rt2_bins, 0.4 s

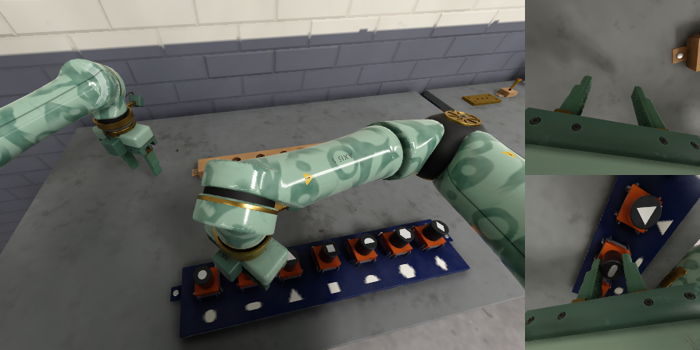R 295 25 62, 1 1 -100, -64 -77 -1, 29. L 541 296 53, 0 -1 -100, -31 -95 1, 60. Base. Head 0 49. Camera 173 0 442, 66 0 -75, 0 -100 0

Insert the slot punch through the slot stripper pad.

0 128 128 128 128 128 128 134 128 128 128 128 128 128 116 128 128 128 128 128
